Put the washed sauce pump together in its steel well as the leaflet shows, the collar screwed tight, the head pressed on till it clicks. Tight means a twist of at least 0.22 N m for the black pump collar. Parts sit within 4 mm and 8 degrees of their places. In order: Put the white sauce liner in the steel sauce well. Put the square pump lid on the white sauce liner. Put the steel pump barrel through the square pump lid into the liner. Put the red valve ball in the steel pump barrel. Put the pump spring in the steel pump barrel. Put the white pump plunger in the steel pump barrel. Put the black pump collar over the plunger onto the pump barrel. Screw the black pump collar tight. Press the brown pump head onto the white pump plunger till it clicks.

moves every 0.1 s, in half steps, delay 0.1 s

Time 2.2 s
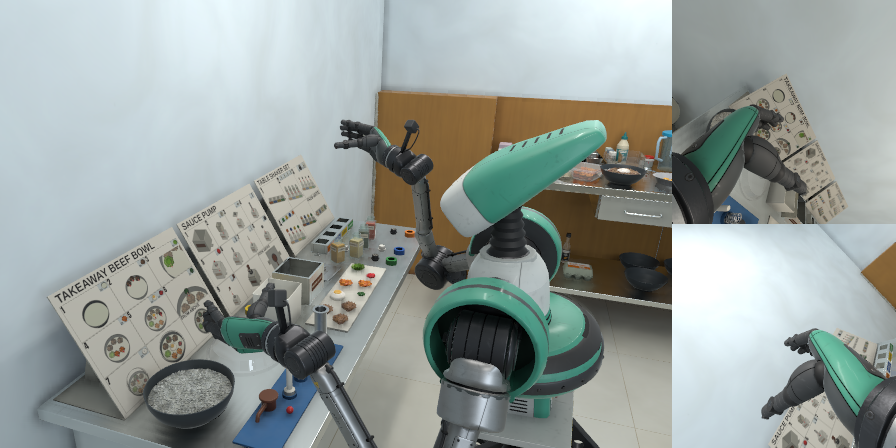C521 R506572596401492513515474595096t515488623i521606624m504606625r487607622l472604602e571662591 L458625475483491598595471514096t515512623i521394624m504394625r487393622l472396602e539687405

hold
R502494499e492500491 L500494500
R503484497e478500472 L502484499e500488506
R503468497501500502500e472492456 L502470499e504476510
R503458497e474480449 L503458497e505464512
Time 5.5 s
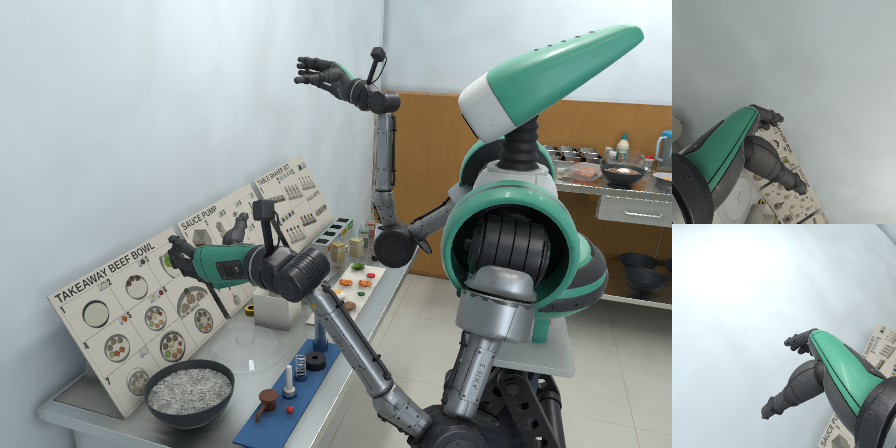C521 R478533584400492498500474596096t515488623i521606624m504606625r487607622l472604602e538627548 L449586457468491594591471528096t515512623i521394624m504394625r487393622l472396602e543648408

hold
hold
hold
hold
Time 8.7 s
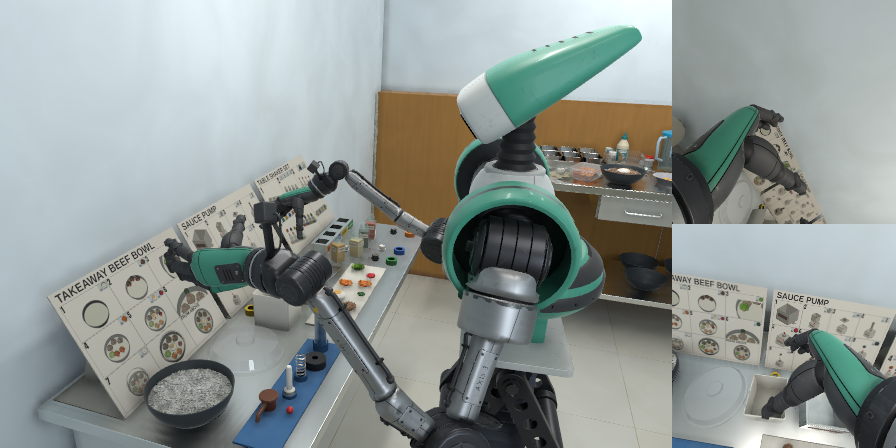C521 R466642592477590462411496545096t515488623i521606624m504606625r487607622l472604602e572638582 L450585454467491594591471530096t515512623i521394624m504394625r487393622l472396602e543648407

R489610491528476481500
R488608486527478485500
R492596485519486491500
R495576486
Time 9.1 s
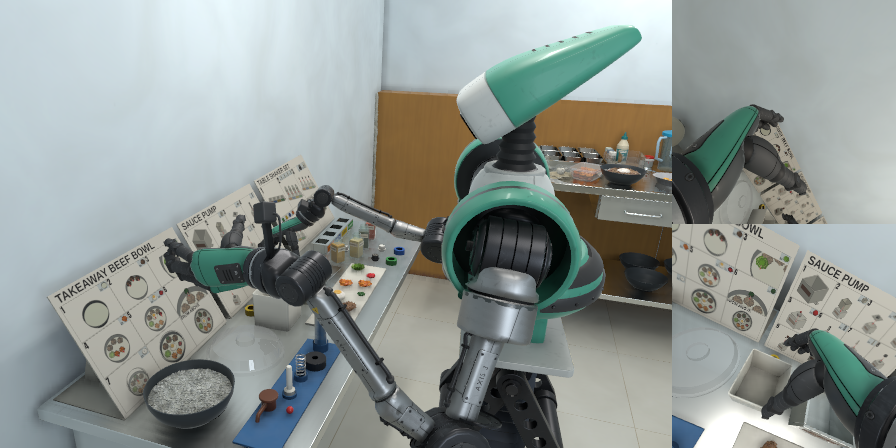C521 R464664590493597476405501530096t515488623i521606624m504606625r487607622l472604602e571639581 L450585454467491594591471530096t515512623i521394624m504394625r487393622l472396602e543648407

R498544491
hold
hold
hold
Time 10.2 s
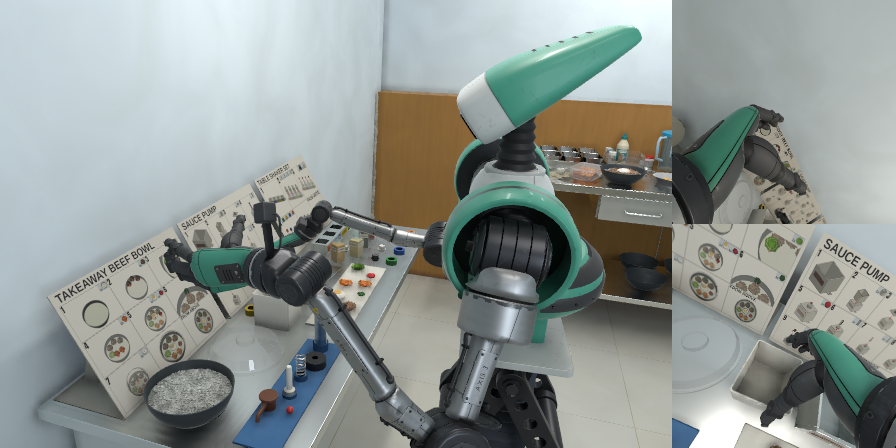C521 R463670589493597477405500530096t514477618i521617619m504614621r487611619l472607601e572640579 L450585454467490594591471530096t515512623i521394624m504394625r487393622l472396602e543648407

Ri500507493m500510491l499511489
Rt497498497m500506495r500507494
Rt498500499l499504496
R500502500t499503502i500496503m500498502r500497503l501496504
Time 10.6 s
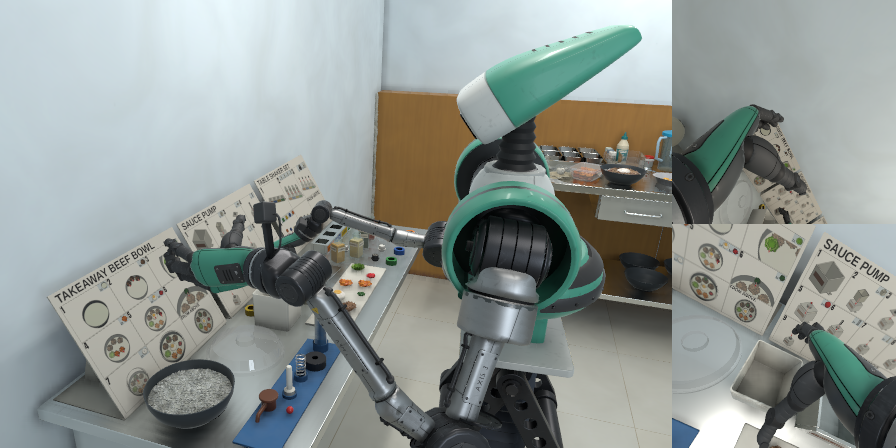C521 R463670589493597477405500530096t516464607i521629608m504630608r487629606l471620590e572640579 L450585454467490594591471530096t515512623i521394624m504394625r487393622l472396602e543648407

R499516496t501508507i500490508m500492507r500490508l501495505
R498534491498498501500t501511510i500488510m500488510r500487510l501495505
R498542489t500510508i500488509m500488509r500488509l500495504
R498536491500500500500t500508505i500494504m500495504r500495504l500496503
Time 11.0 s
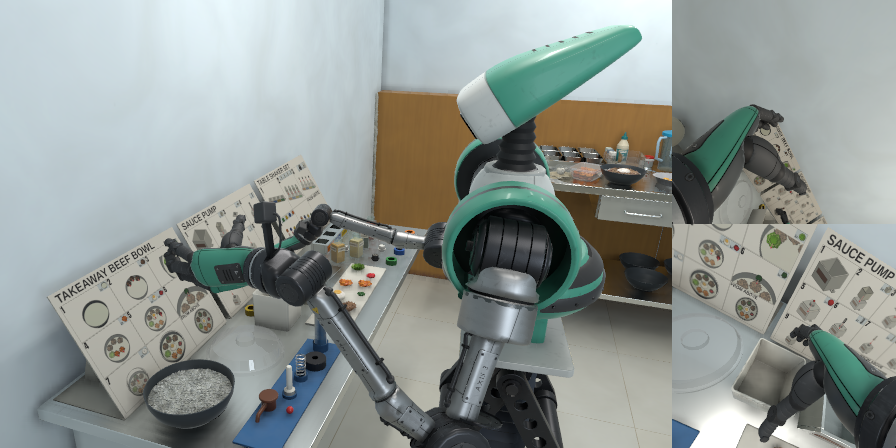C521 R463673588493597477405500530096t515471613i521621615m504623615r487621612l472615594e572641578 L450585454467490594591471530096t515512623i521394624m504394625r487393622l472396602e543648407

R498522494t500506502i500496502m500495503r500497502
Rt500501501i500497502m500498501
Rt500509503i500489504m500494502
Rt500497499i500500501m500499501
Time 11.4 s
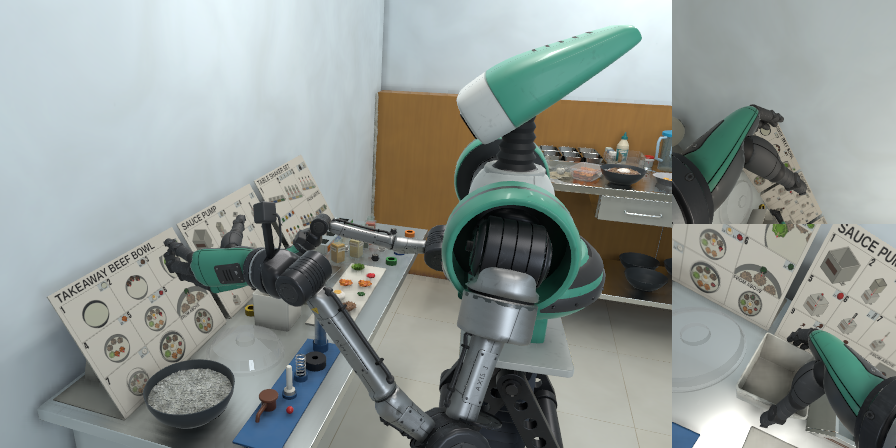C521 R463678587493597477405500530096t515479619i521613620m504615620r487615617l472611597e572642577 L450585454467490594591471530096t515512623i521394624m504394625r487393622l472396602e543648407

Rt500501501i500500501m500497502r500497502l500498502
Rt500500501i500499502m500497503r500495503l500495504
Rt500506503i500492504m500495503r500494503
Rt500506503i500495502m500495502r500494503l500495503
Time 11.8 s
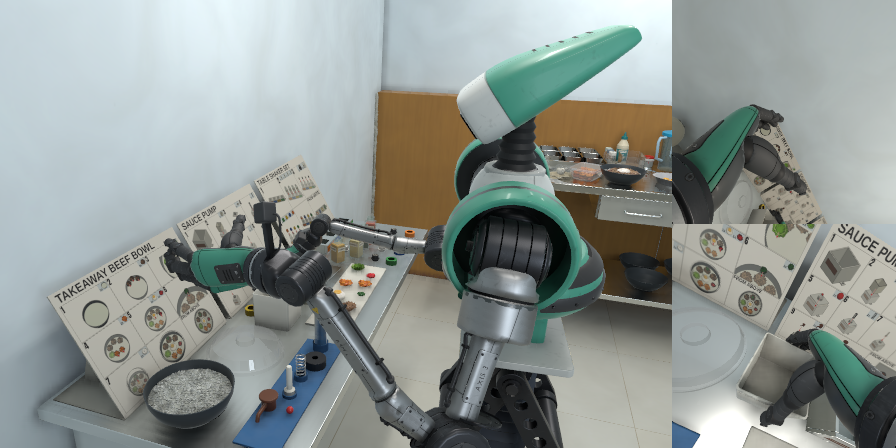C521 R463678587493597477405500530096t515481620i521611622m504611623r488612619l472609599e572642577 L450585454467490594591471530096t515512623i521394624m504394625r487393622l472396602e543648407

Rt500504502i500498501m500494502r500495502l500494503
Rt500501500m500495501r500495501l500496502
Rm500496500r500495500l500503498
Rm500495500r500495500
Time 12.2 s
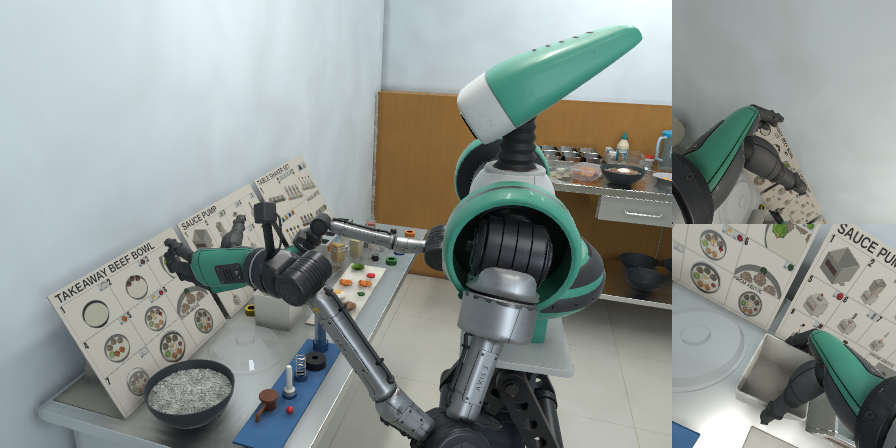C521 R463678587493597477405500530096t515482621i521608623m504604625r488605622l472603602e572642577 L450585454467490594591471530096t515512623i521394624m504394625r487393622l472396602e543648407

Rm500495500r500495500
Rt500508503i500495502m500498501r500499500
Rt500516504i500491503m500497500r500499500
Rt500524505i500488503m500495500r500497501l500499501
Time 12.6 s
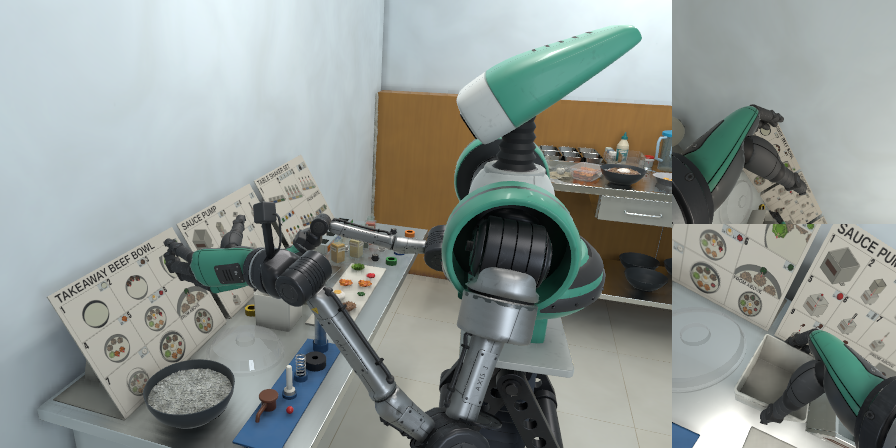C521 R463678587493597477405500530096t515484621i521607624m504602625r488602621l472607600e572642577 L450585454467490594591471530096t515512623i521394624m504394625r487393622l472396602e543648407

hold
Rt499519504m500492501r500495501
Rt498518503m500491501
hold
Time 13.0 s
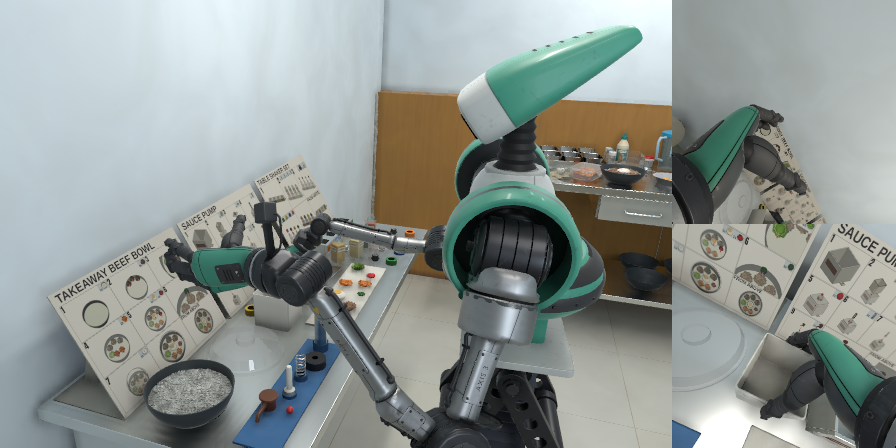C521 R463678587493597476404501530096t517487622i521606624m504603625r487603621l472606601e572642577 L450585454467490594591471530096t515512623i521394624m504394625r487393622l472396602e543648407

hold
R500466503
R500430506t497517503r501494501l500499500
R500402516
R507396526
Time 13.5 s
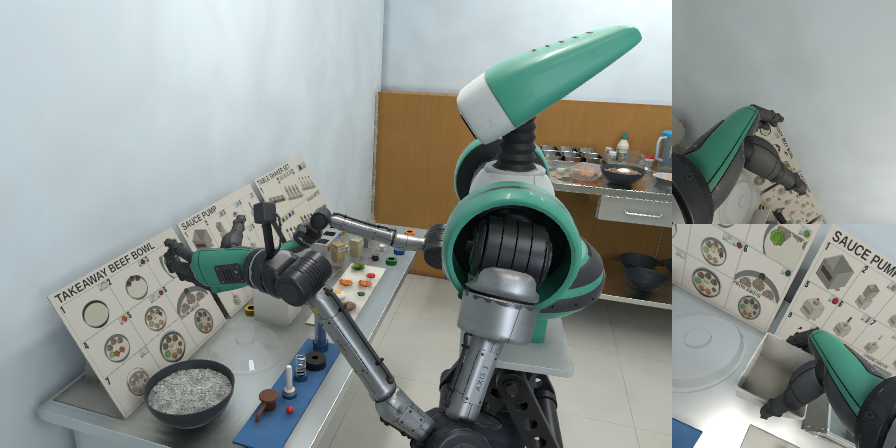C521 R463672587493597476405500530096t517487623i521606624m504604625r487603621l472606601e571641579 L450585454467490594591471530096t515512623i521394624m504394625r487393622l472396602e543648407

R514400546t496517503i500488504m501490501l500501499
R518416564
R522440579
R524464585500502500500
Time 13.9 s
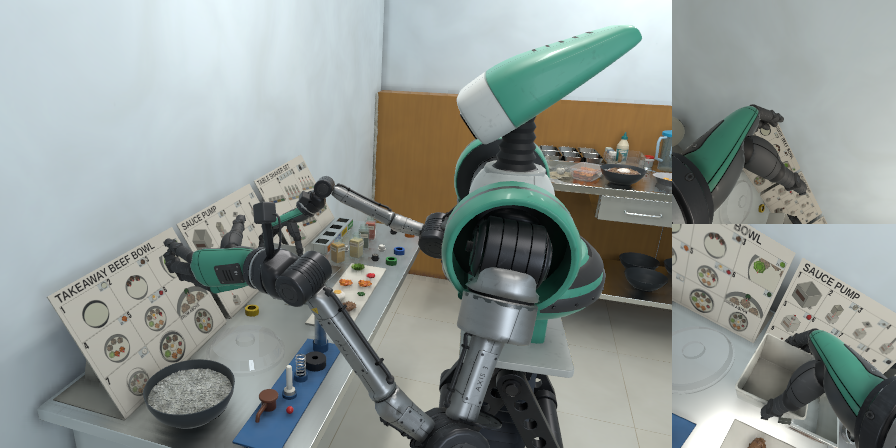C521 R465652596493597477405500530096t515487622i522607624m504603625r488603621l472606600e570635585 L450585454467490594591471529096t515512623i521394624m504394625r487393622l472396602e543648407

R525482587
R525492587
R525502590
R525512587
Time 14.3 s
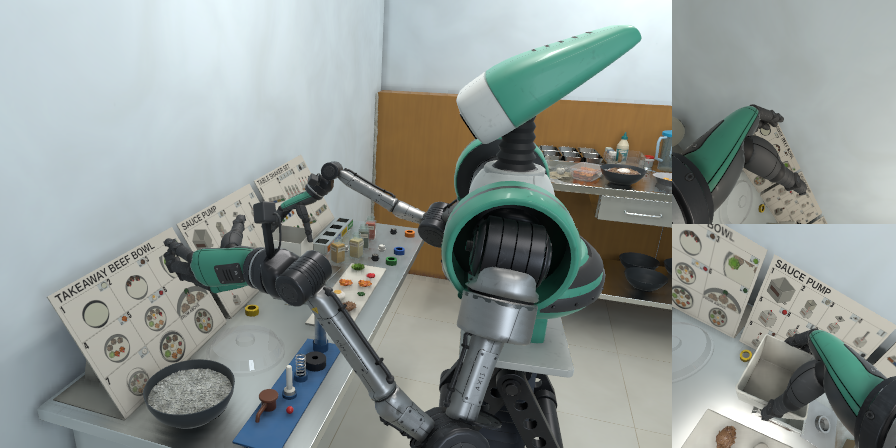C521 R470648614493597477405500530096t515486622i522607624m504603625r488603621l472606600e571630591 L450585454467490594591471530096t515512623i521394624m504394625r487393622l472396602e543648407

R518524564
R510530536
R503520513
R501508502t499517503i498488504m501492501
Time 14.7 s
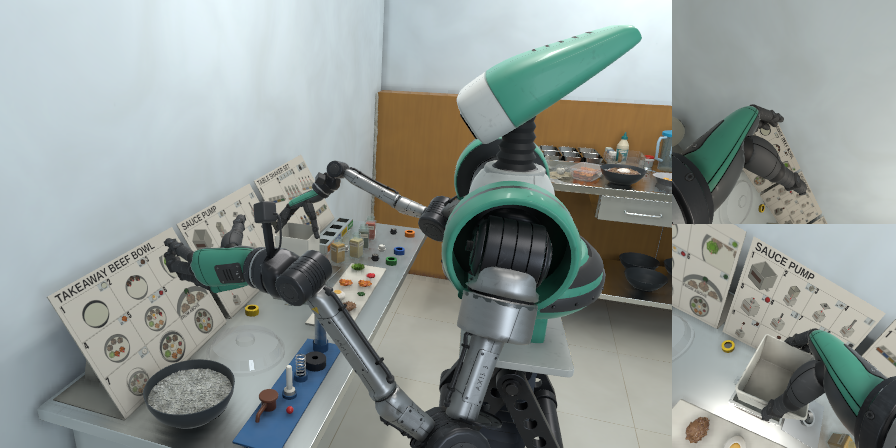C521 R474653627493597476405500530096t515486622i522607624m504603625r488603621l472606600e572628593 L450585454467491594591471530096t515512623i521394624m504394625r487393622l472396602e543648407

hold
hold
R500498500500502500500
R502502499496504501500
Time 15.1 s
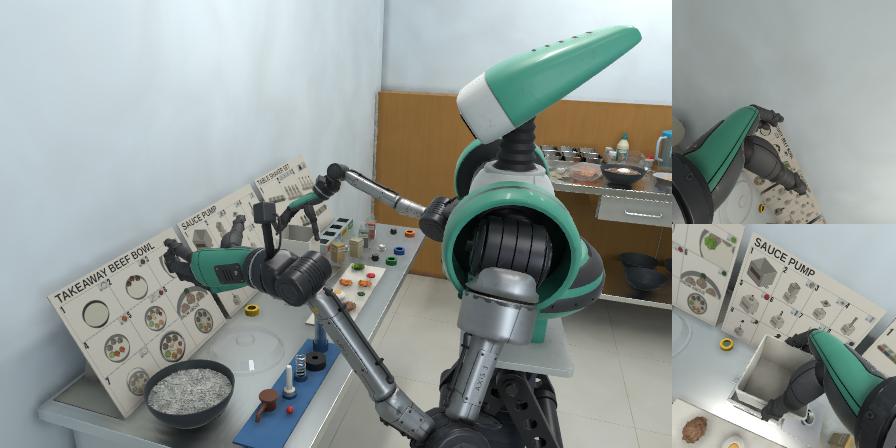C521 R474653627492597477405500531096t515486622i521607624m504603626r488603621l472606600e572628593 L450585454467490594591471530096t515512623i521394624m504394625r487393622l472396602e543648407

R500508497491504502500
R500510497491504502500
R500510497
R502510499
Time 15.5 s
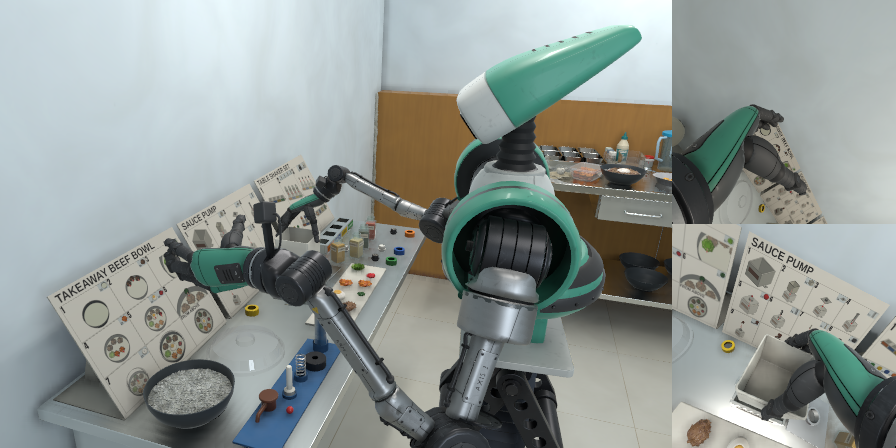C521 R474655627490596472406500533096t515486622i521607624m504603626r488603621l472606600e572629592 L450585454467490594591471530096t515512623i521394624m504394625r487393622l472396602e543648407

R500510500
R500510500
R500510500
Rt499516503i498487504r501493502
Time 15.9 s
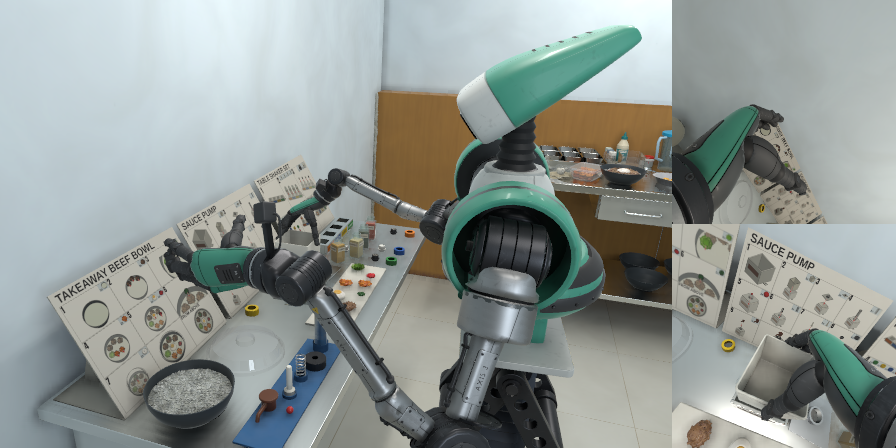C521 R474657627491596472406500533096t515486622i521607624m504603626r488603621l472606600e572630592 L450585454467490594591471530096t515512623i521394624m504394625r487393622l472396602e543648407

hold
hold
Rt499516503r500495501
hold
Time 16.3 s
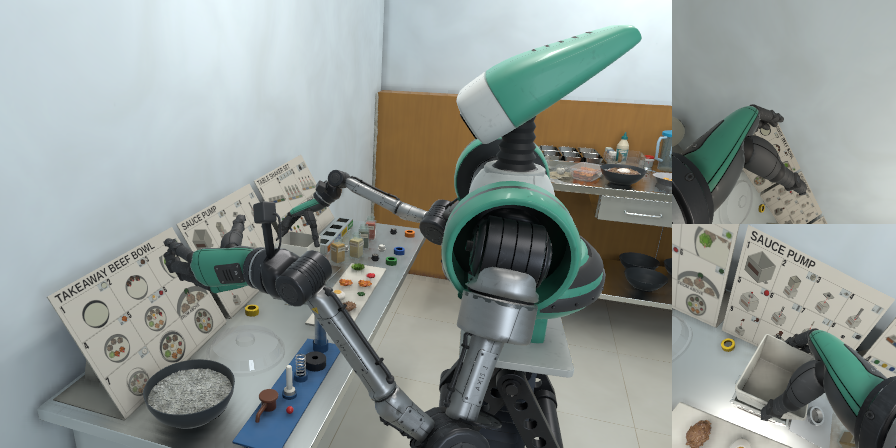C521 R474658627491596472406500533096t516486622i521607624m504603626r487603622l472606600e572630592 L450585454467490594591471530096t515512623i521394624m504394625r487393622l472396602e543648407

R500512500
R500532500
R502550499
R502558499
R500554500t497515503i499487504r501495501
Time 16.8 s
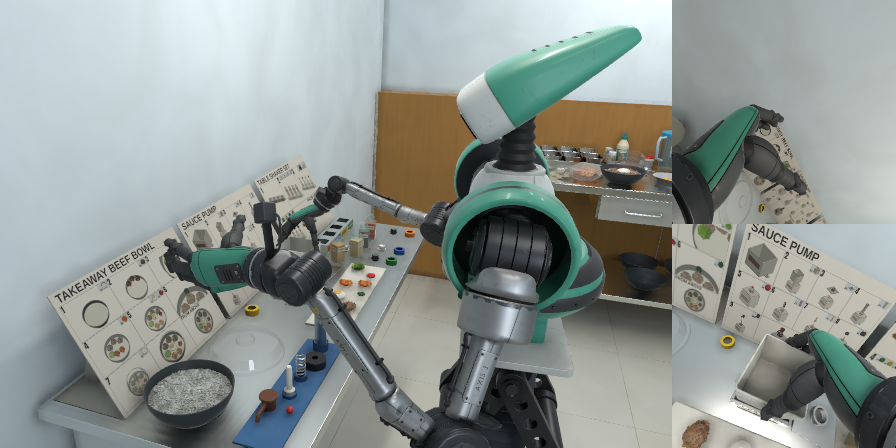C521 R474665627491596472406500533096t516486622i521607624m504603626r487603622l472606600e573632590 L450585454467490594591471530096t515512623i521394624m504394625r487393622l472396602e543648407

R500546500
R500530500
hold
hold
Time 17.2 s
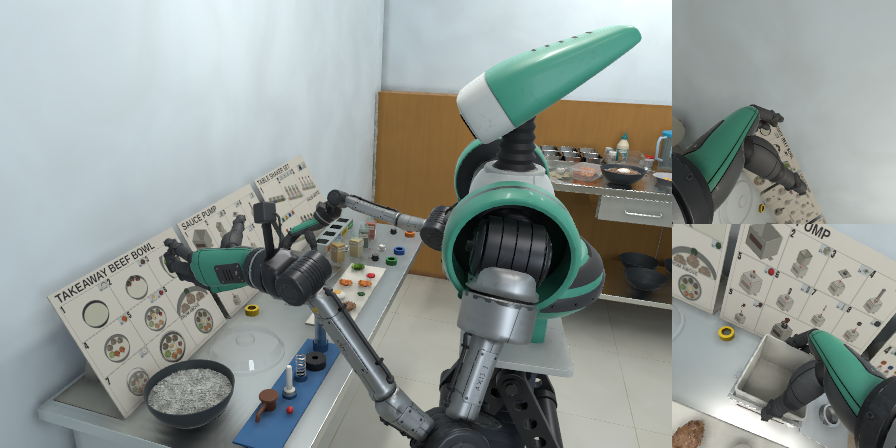C521 R474674627490596472406500533096t515486622i521607624m504603626r487603622l472606600e572633588 L450585454467491594591471530096t515512623i521394624m504394625r487393622l472396602e543648407

hold
Rt498514503i499488503
R500500500t499507502i500495502m500496500r500498501
R500502500t500499500i500501500m500501500r500501500
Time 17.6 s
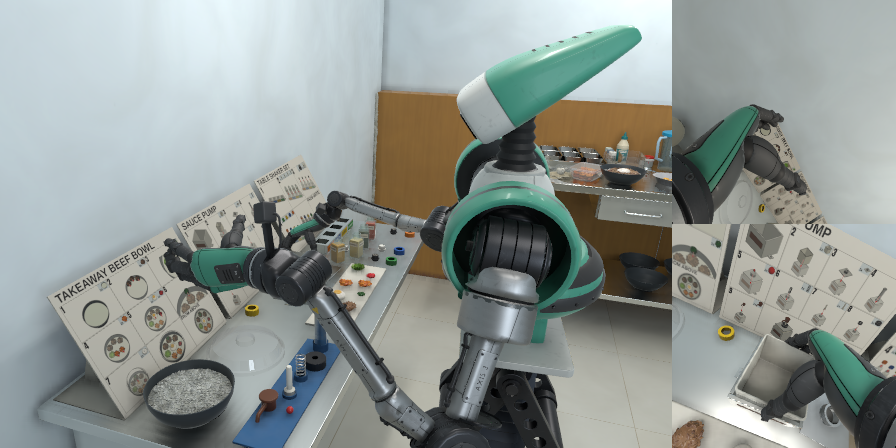C521 R474674627490596472406500533096t515485622i521606624m504603626r487603622l472606600e572633589 L450585454467490594591471530096t515512623i521394624m504394625r487393622l472396602e543648407

Ri500502499l500501499
R502500499t501500500i500502499m500502500r500502500l500502499
R502502499t500499500i500504498m500503500r500503500l500503498
R500498500t500497499i500507497m500504499r500504499l500504498
